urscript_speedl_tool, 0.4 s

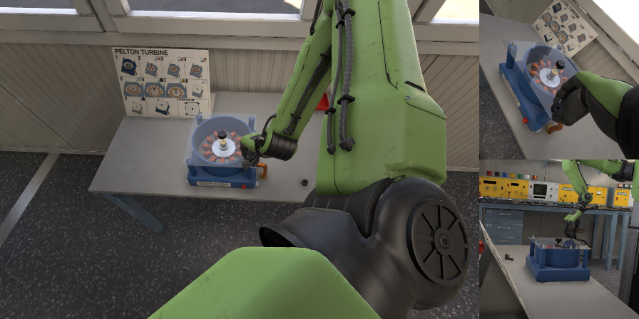R 35 570 364, 3 100 -2, -43 4 90, 17, tips 13 30 124, 23 62 125, 6 62 124, -10 43 56. Base. Head -37 57. Camera 746, 0 84 54, 100 0 0

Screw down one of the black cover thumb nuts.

speedl(in_tool([0.000, 0.000, 0.000, 0.00, 0.00, 0.00]), a=5)
rq_move(196)
set_thumb([-0.012, -0.062, 0.018])
set_index([0.005, 0.036, 0.010])
set_middle([-0.001, 0.026, 0.008])
set_ring([0.000, 0.000, 0.000])
set_base([0.000, 0.000, 0.000])
set_head([0.00, 0.00])
